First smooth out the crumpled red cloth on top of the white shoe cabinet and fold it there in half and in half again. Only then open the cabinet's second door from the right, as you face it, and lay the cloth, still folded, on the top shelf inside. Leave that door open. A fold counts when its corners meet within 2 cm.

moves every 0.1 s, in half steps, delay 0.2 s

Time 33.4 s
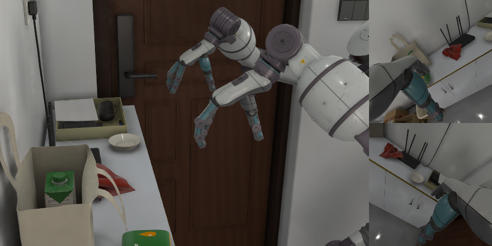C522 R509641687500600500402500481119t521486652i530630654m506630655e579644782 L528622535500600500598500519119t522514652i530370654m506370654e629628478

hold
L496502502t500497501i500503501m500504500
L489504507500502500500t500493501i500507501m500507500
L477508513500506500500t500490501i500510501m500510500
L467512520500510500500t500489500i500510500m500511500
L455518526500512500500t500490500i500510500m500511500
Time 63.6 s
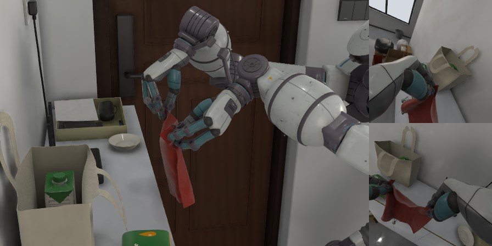C522 R487622577505598483404500473000t520550653i530563655m504559654e539627690 L496622536415553505495482598000t520452652i529436655m504442653e618621485

hold
hold
hold
hold
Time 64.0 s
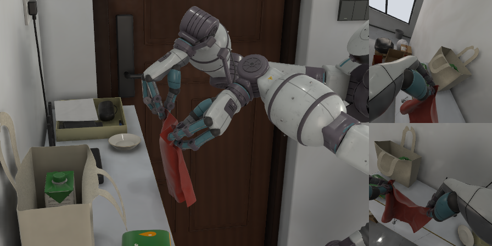C522 R487622577505598483404500473000t520550653i530563655m504559654e539627690 L496622536415553505495482598000t520452652i529436655m504442653e618621485

R495516496 L494514495
R486534492503498500500 L486532489
R475562483 L475558480
R466582479e497548490 L467576474502500501500
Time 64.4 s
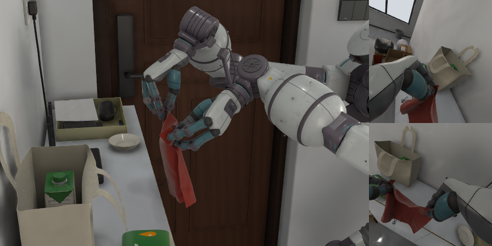C522 R487623577505598483404500473000t520550653i530563655m504559654e539627690 L496623535415553505495482598000t520452652i529436655m504442653e617622485

R462592478502498501500 L460586474
R455590480503496500500 L453584476501500498500e490530503
R447578487504496498500 L447574484502500494500e479520511
R439570493506496499500 L439564491503500490500e462514523
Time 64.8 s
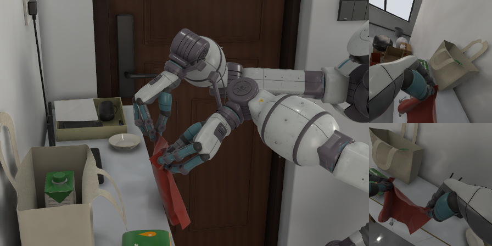C522 R480639573505599485404501472000t520550653i530563655m504559654e538635688 L489638530415553506495482598000t520452652i529436655m504442653e617630484

R434562497506498499500 L431558497503500487500
R428560498504498498500 L429554500502500484500
R427552499505496496500 L428550502502500484500
R430548499507496498500 L428544502502498484500e440502547
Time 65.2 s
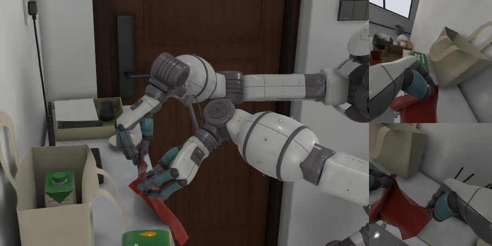C522 R468655571507599489405504469000t520550653i530563655m504559654e538640682 L476653528419558507494480598000t521452652i529436655m504442653e610634488

R430538499507498498500 L430534502502498484500e440494552
R431530497506498495500 L430526502502500484500e440496555
R438526498506498495500 L439522501501500486500e448498551
R448528495507498498500 L448522498500500487500
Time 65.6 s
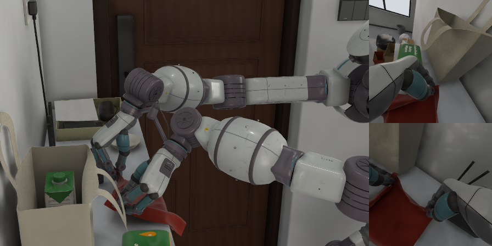C522 R452665570511599494406508467000t520550653i530563655m504559654e540640670 L461664528427568508491479597000t521452652i529436655m504442653e597635498

R461522495e521466428 L461518498500500490500
R472516496503500502500t506533485m502491495e523470442 L473516499499500492500m503508496
R482506501502500504500t504523490i499484493m502497497e513480460 L484510501499500494500t504478491i499515493m502502498
R490502497502500504500t503504497i500501498m501508499e512488479 L493504502t502495497i500499498m501490500
